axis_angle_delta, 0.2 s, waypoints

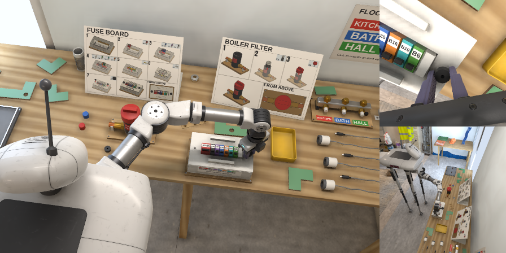R 632 -504 942, -1 0 -100, 70 -72 0, 25. Base. Camera -155 -299 2237, 56 3 -83, 12 -99 5

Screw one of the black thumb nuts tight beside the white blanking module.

position: 0.1 0.2 0.0; rotation: 0.01 -0.01 -1.00 31.0; gripper: 0.0
base: 0.0 0.0 0.0
